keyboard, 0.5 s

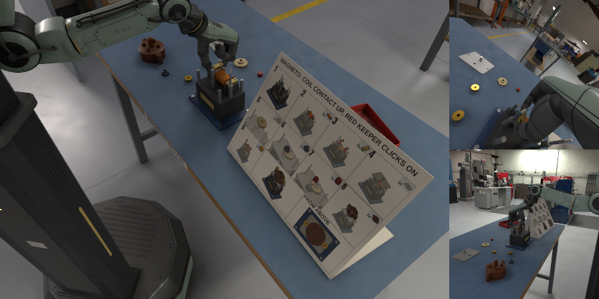R -29 608 823, 0 100 0, 84 0 55, 17, tips 20 30 148, 21 79 150, 8 54 76, -14 51 68. Base. Camera 738, -1 77 64, 100 2 0

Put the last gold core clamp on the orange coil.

> d1 f5 x15
